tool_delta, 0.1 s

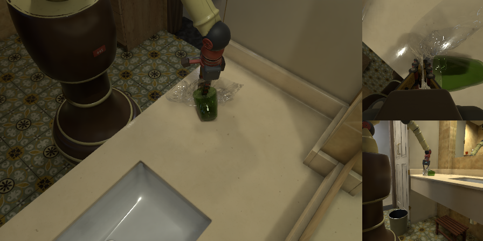R 111 820 738, -2 99 15, 14 15 -98, 2. Camera 1623, 3 81 59, 100 -3 0

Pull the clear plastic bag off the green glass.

R499499501515499500498
